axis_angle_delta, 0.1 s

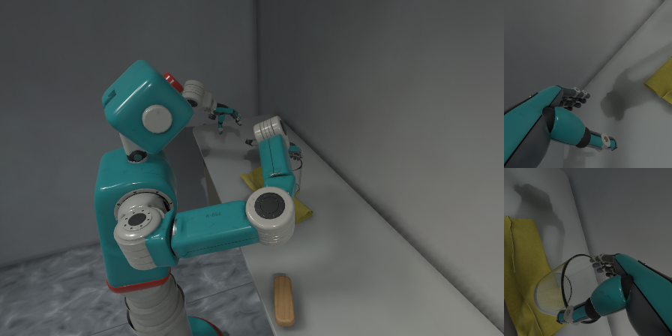R 414 36 130, 6 4 -100, 81 58 7, 63, tips 10 -8 81, 14 75 79, 2 74 81, -9 73 79, -18 69 66. L 329 268 152, 17 4 -99, -96 -21 -17, 59, tips 10 4 82, 14 -65 83, 3 -65 83, -9 -66 80, -18 -65 70. Camera 136 -535 546, 26 79 -56, 94 -33 -3

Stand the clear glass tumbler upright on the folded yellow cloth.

right position: -0.7 4.9 0.1; rotation: -0.01 0.00 1.00 9.5; gripper: 5.8; thumb: -0.5 2.3 0.1; index: -0.1 -1.7 0.4; middle: 0.1 -1.3 0.2; ring: 0.2 -1.1 0.2; little: 0.0 -0.1 0.1
left position: 0.0 0.0 0.0; gripper: 5.9; thumb: 0.0 0.0 0.0; middle: 0.0 0.0 0.0; ring: 0.0 0.0 0.0; little: 0.0 -0.1 0.0
